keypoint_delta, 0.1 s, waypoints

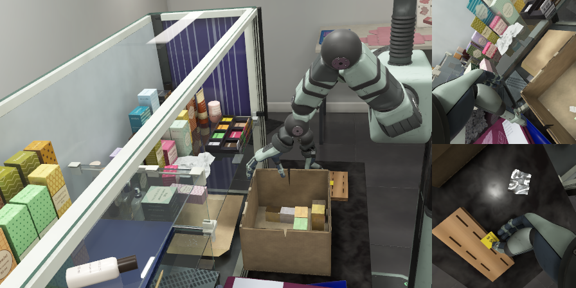R 342 1044 1586, 74 65 -19, -62 76 17, 16, tips 13 25 105, 17 54 105, 4 54 105, -10 54 103. L 76 725 1147, -1 100 0, 97 1 -24, 81, tips 13 10 103, 18 -89 104, 3 -89 105, -11 -90 102. Base. Camera 1093, -5 46 88, 99 11 0

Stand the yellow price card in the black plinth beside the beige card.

R502509500500500499494506501t500500500i500500500m500501500r500501500 L499500500503499500503500502 B501499500
